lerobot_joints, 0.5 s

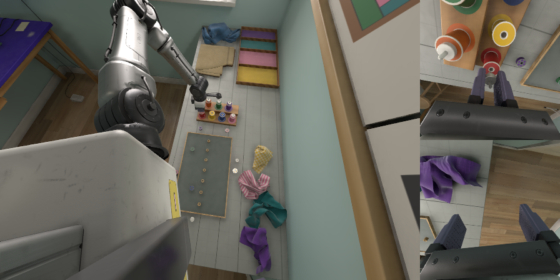R joints 15 69 -52 131 -129 79 -123, 293 -321 149, 0 0 -100, 0 -100 0, 94. L joints 31 94 -88 113 63 -37 18, 215 534 103, 0 0 -100, -26 -97 0, 18. Torso joints 552. Head 79 69. Camera 171 55 815, 7 35 -93, 98 -20 0
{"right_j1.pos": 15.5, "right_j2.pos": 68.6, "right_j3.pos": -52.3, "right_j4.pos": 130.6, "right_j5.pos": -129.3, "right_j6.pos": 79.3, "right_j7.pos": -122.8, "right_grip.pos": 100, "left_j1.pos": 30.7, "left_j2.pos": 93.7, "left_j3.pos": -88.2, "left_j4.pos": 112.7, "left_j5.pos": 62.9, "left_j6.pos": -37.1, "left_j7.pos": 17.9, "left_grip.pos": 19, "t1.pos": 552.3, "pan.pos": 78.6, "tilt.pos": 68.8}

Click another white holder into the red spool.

{"right_j1.pos": 15.5, "right_j2.pos": 68.7, "right_j3.pos": -52.3, "right_j4.pos": 130.7, "right_j5.pos": -129.3, "right_j6.pos": 79.2, "right_j7.pos": -122.9, "right_grip.pos": 100, "left_j1.pos": 29.8, "left_j2.pos": 91.1, "left_j3.pos": -88.9, "left_j4.pos": 110.6, "left_j5.pos": 60.8, "left_j6.pos": -36.1, "left_j7.pos": 19.8, "left_grip.pos": 11, "t1.pos": 552.3, "pan.pos": 78.6, "tilt.pos": 68.8}
